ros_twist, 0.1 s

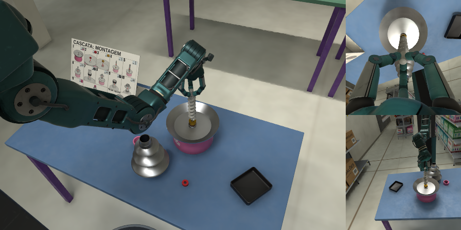R 589 -108 1026, -1 0 -100, -87 -50 1, 11, tips 0 -15 152, 11 7 152, -12 7 152. Camera -120 -413 1781, 57 32 -75, 42 -91 -7

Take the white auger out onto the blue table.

twist: {linear: {x: -0.002, y: 0.000, z: 0.013}, angular: {x: 0.00, y: 0.00, z: 0.00}}
gripper: {position: 0.000}
thumb: {thumb_x: 0.000, thumb_y: 0.000, thumb_z: 0.000}
index: {index_x: 0.000, index_y: 0.000, index_z: 0.000}
middle: {middle_x: 0.000, middle_y: 0.000, middle_z: 0.000}
